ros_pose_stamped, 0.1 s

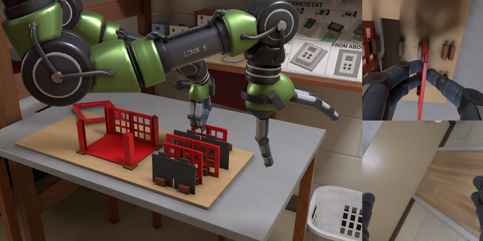R 592 -319 279, 59 -11 -80, 79 -15 60, 126, tips 0 -75 146, 12 74 147, -12 74 147. L 602 129 111, 0 0 -100, 80 60 0, 2, tips 0 12 145, 12 -7 147, -12 -7 147. Base. Camera 122 -867 626, 35 84 -41, 92 -39 -1
right_pose: {position: {x: 0.5918, y: -0.3194, z: 0.2787}, orientation: {x: 0.732, y: 0.604, z: 0.202, w: 0.243}}
right_gripper: {position: 0.1261}
right_thumb: {thumb_x: 0.0000, thumb_y: -0.0749, thumb_z: 0.1456}
right_index: {index_x: 0.0115, index_y: 0.0737, index_z: 0.1467}
right_middle: {middle_x: -0.0115, middle_y: 0.0737, middle_z: 0.1467}
left_pose: {position: {x: 0.6022, y: 0.1294, z: 0.1113}, orientation: {x: 0.449, y: 0.893, z: -0.001, w: 0.002}}
left_gripper: {position: 0.0021}
left_thumb: {thumb_x: 0.0000, thumb_y: 0.0118, thumb_z: 0.1451}
left_index: {index_x: 0.0115, index_y: -0.0074, index_z: 0.1467}
left_middle: {middle_x: -0.0115, middle_y: -0.0074, middle_z: 0.1467}
base: {forward: 0.0000, left: 0.0000, turn_left: 0.000}

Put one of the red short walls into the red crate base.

right_pose: {position: {x: 0.5918, y: -0.3195, z: 0.2787}, orientation: {x: 0.732, y: 0.604, z: 0.202, w: 0.243}}
right_index: {index_x: 0.0115, index_y: 0.0736, index_z: 0.1468}
right_middle: {middle_x: -0.0115, middle_y: 0.0736, middle_z: 0.1468}
left_pose: {position: {x: 0.6019, y: 0.1293, z: 0.1124}, orientation: {x: 0.449, y: 0.893, z: -0.001, w: 0.002}}
left_gripper: {position: 0.0000}
left_thumb: {thumb_x: 0.0000, thumb_y: -0.0142, thumb_z: 0.1302}
left_index: {index_x: 0.0115, index_y: 0.0116, index_z: 0.1357}
left_middle: {middle_x: -0.0115, middle_y: 0.0116, middle_z: 0.1357}
base: {forward: 0.0000, left: 0.0001, turn_left: 0.000}
